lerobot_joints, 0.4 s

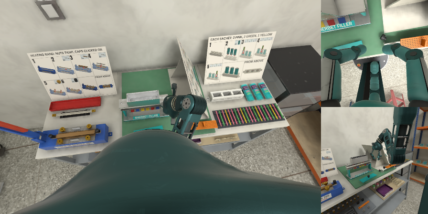R joints 32 4 128 45 -110 119, 393 -105 172, 15 -5 -99, -63 -78 -6, 37, tips 0 -27 151, 23 13 151, -23 13 151. Torso joints 748. Base. Head -7 62. Camera 94 -8 824, 47 -6 -88, -12 -99 0
{"j1.pos": 32.3, "j2.pos": 4.3, "j3.pos": 128.3, "j4.pos": 45.2, "j5.pos": -110.2, "j6.pos": 118.8, "grip.pos": 25, "thumb_x.pos": 0.0, "thumb_y.pos": -27.0, "thumb_z.pos": 151.1, "index_x.pos": 22.9, "index_y.pos": 13.2, "index_z.pos": 150.6, "middle_x.pos": -23.0, "middle_y.pos": 13.3, "middle_z.pos": 150.6, "t1.pos": 747.7, "forward.pos": 0.0, "left.pos": 0.0, "turn_left.pos": 0.0, "pan.pos": -7.0, "tilt.pos": 62.0}

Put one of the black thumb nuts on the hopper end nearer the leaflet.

{"j1.pos": 43.6, "j2.pos": 0.7, "j3.pos": 118.9, "j4.pos": 42.1, "j5.pos": -106.2, "j6.pos": 104.2, "grip.pos": 27, "thumb_x.pos": 0.0, "thumb_y.pos": -29.0, "thumb_z.pos": 153.1, "index_x.pos": 24.9, "index_y.pos": 14.2, "index_z.pos": 152.6, "middle_x.pos": -25.0, "middle_y.pos": 14.3, "middle_z.pos": 152.6, "t1.pos": 747.7, "forward.pos": 0.0, "left.pos": 0.0, "turn_left.pos": 0.0, "pan.pos": -6.9, "tilt.pos": 62.0}
